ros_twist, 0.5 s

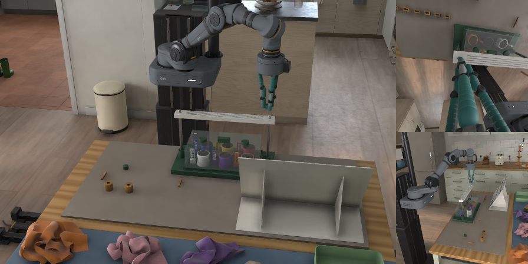R 448 460 294, -1 0 -100, 77 -64 0, 21. Base. Camera 2205 544 1141, -86 -17 -48, -19 98 -2

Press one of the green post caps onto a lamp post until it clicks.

twist: {linear: {x: -0.002, y: 0.015, z: -0.034}, angular: {x: 0.00, y: 0.00, z: 0.00}}
gripper: {position: 0.015}
cmd_vel: {linear: {x: 0.000, y: 0.000}, angular: {z: 0.000}}
